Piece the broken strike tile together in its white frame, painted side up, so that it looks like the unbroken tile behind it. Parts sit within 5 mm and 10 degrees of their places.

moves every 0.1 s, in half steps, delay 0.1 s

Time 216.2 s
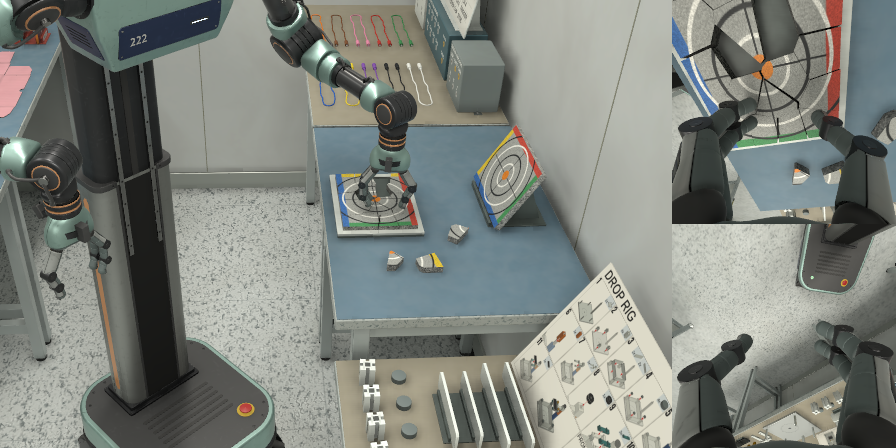C535 R394735531502600502554498584070t500456646i512543647m488543647e316664545 L538763638498600499600502501061t500540645i512462646m488462647e483692692

L522498459500398500500
L522498459500398500500
L520498461500400500500
L520498463500398500500
L522498461500398500500
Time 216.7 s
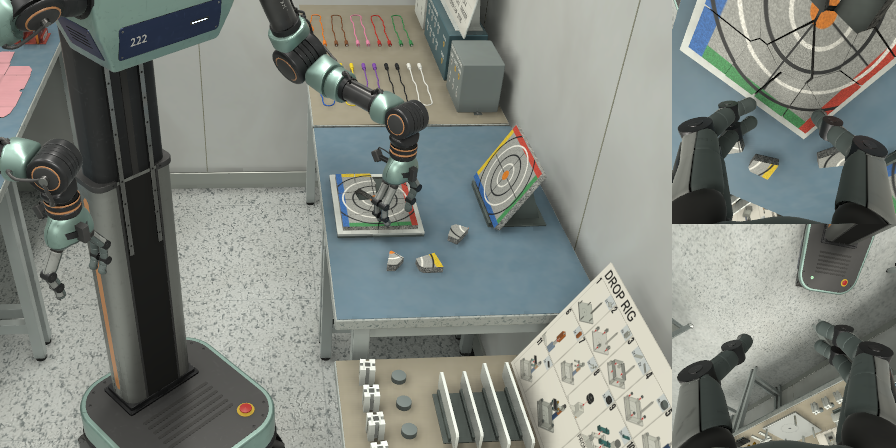C535 R394735531501600502554498584070t500456646i512543647m488543647e316664545 L543763628499600498568502574061t500540645i512462646m488462647e485696682

L522498461500398500500
L520498461500398500500
L520498461500396498500
L522498461500398498500
L522498461500398500500
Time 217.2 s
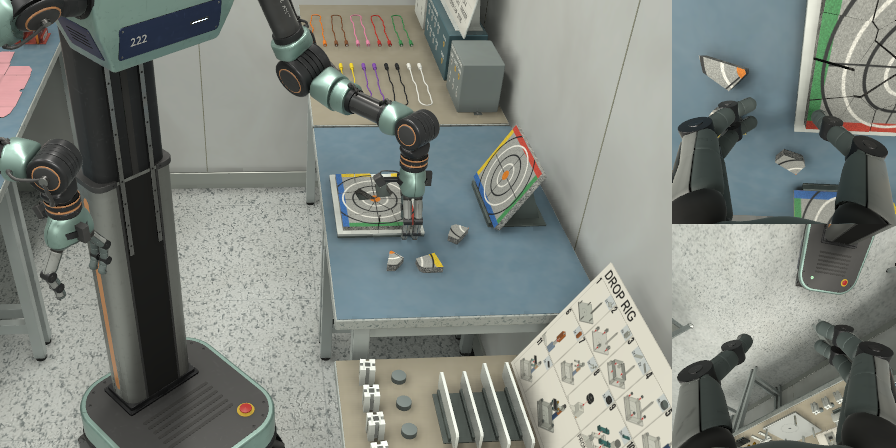C535 R394735531501600502554498584070t500456646i512543647m488543647e316664545 L549763617501600498474502596061t500540645i512462646m488462647e488697667

L520498461500400500500
L520498461500398500500
L522498461500396500500
L522498461500398500500
L522498461500400498500
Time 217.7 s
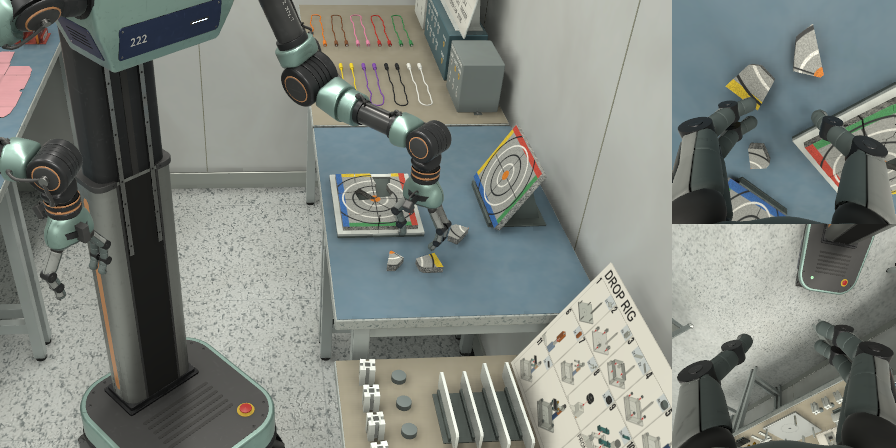C535 R394736531502600502554498584070t500456646i512543647m488543647e316664545 L555763606501600500408501538061t500540645i512462646m488462647e493695654

L517502464500412498500
L514508472498424500500
L511510481498446500500
L505510491500468500500
L503504496500486498500
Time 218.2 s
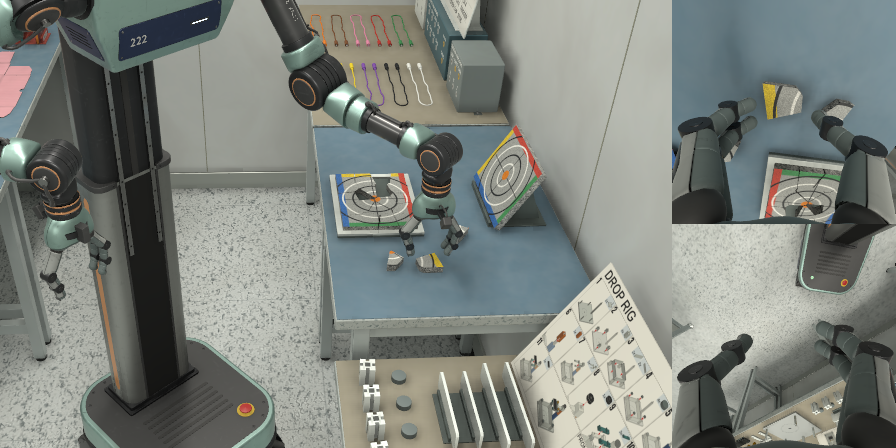C535 R394736531501600502554498584070t500456646i512543647m488543647e316664545 L559765598501600500403501474061t500540645i512462646m488462647e497692646

hold
L500498502
L498498502500500500500
hold
hold
hold
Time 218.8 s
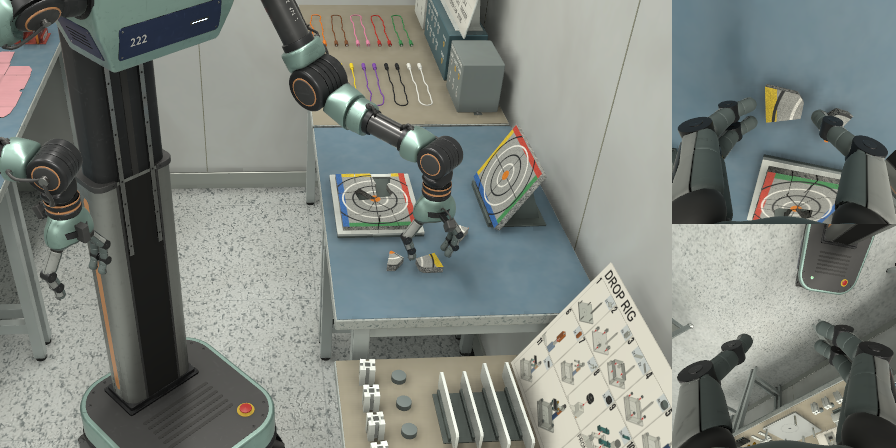C535 R394736531501600502554498584070t500456646i512543647m488543647e316664545 L559765597502600501404502471061t500540645i512462646m488462647e496692645

hold
hold
hold
hold
L499498504
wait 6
L499514504
L499530504
L498530502
L500518500
